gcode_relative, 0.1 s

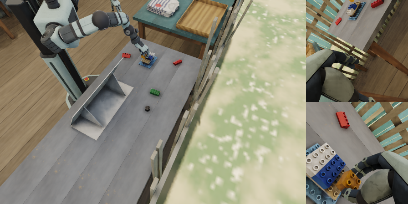R 561 -85 84, 0 0 -100, 86 -51 0, 26, tips 12 20 104, 19 58 105, 5 58 105, -8 36 47. L 341 379 127, 0 0 -100, -71 71 0, 78, tips 13 6 104, 20 -84 106, 5 -85 105, -8 -34 55. Base. Camera 571 -1001 945, 3 52 -86, 100 -5 1

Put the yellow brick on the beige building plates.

T1 G91 G1 X-2.2 Y1.1 Z-2.7 A0.0 B0.0 C0.0 S10.9
T2 G91 G1 X0.0 Y0.0 Z0.0 A0.0 B0.0 C0.0 S79.0
